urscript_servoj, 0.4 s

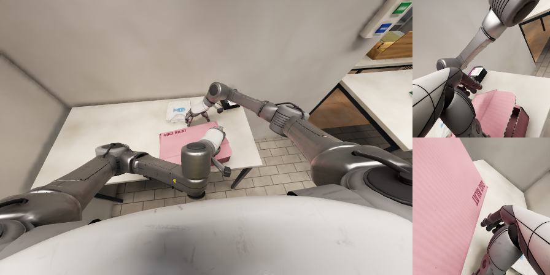R joints 49 27 -55 59 -87 60 110, 623 -29 65, 0 0 -100, -3 100 0, 104, tips 9 -10 133, 25 113 135, 6 112 135, -12 113 132. L joints 43 18 -87 137 -4 -102 75, 375 -87 210, 16 -9 -98, -85 49 -18, 102, tips 9 6 133, 25 -111 135, 7 -112 136, -11 -113 132. Torso joints 841. Base. Camera 123 -10 724, 51 -7 -86, -13 -99 0
servoj([0.8601, 0.4742, -0.9645, 1.0255, -1.5239, 1.0454, 1.9248]) # right
rq_move(0) # right
set_thumb([0.009, -0.010, 0.133]) # right
set_index([0.025, 0.113, 0.135]) # right
set_middle([0.006, 0.112, 0.135]) # right
set_ring([-0.012, 0.113, 0.132]) # right
servoj([0.7511, 0.3158, -1.5174, 2.3909, -0.0752, -1.7816, 1.3146]) # left
rq_move(5) # left
set_thumb([0.009, 0.006, 0.133]) # left
set_index([0.025, -0.111, 0.135]) # left
set_middle([0.007, -0.112, 0.136]) # left
set_ring([-0.011, -0.113, 0.132]) # left
set_torso([0.841])
set_base([0.000, 0.000, 0.0000])

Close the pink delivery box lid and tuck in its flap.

set_ring([-0.011, 0.113, 0.132]) # right
servoj([0.7537, 0.3361, -1.5001, 2.3767, -0.0651, -1.7456, 1.3066]) # left
rq_move(6) # left
set_index([0.025, -0.113, 0.135]) # left
set_base([0.000, 0.000, -0.0003])
